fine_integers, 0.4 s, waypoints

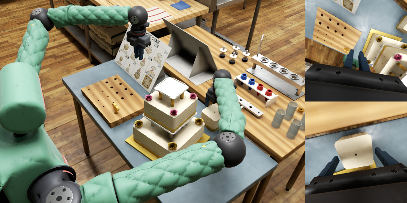R 953 -32 96, 0 0 -100, 3 -100 0, 110. L 694 283 355, 0 0 -100, 26 -96 0, 16. Base. Camera 16 -749 1151, 45 60 -66, 81 -59 1
95260,-3187,9630,-31396,-428,-16,11000,69379,28296,35517,-31134,-4156,11,1643,0,0,0

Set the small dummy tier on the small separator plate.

95225,-3231,5321,-31403,-423,-19,11000,69398,28298,35504,-31138,-4156,19,1643,0,-3,2
